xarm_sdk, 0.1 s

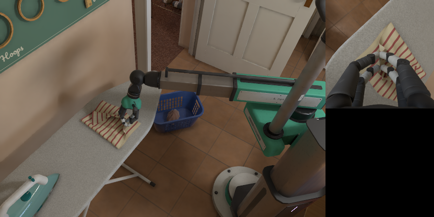R 199 803 932, -31 30 -90, 0 95 32, 0, tips 19 -6 147, 18 5 148, -18 9 148, -18 -7 148. Camera -599 818 2054, 60 -15 -79, -20 -98 3
arm.set_servo_cartesian([199.0, 802.7, 931.7, 160.5, -16.9, -174.0])
arm.set_gripper_position(0)
arm.move_thumb(18.6, -5.6, 147.3)
arm.move_index(18.4, 5.5, 147.7)
arm.move_middle(-18.4, 9.0, 148.3)
arm.move_ring(-18.4, -6.7, 147.9)

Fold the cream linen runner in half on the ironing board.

arm.set_servo_cartesian([197.7, 789.6, 932.8, 159.3, -17.1, -173.7])
arm.move_thumb(18.6, 3.0, 143.6)
arm.move_index(18.4, -8.1, 141.6)
arm.move_middle(-18.4, -6.1, 141.8)
arm.move_ring(-18.4, 7.5, 141.7)
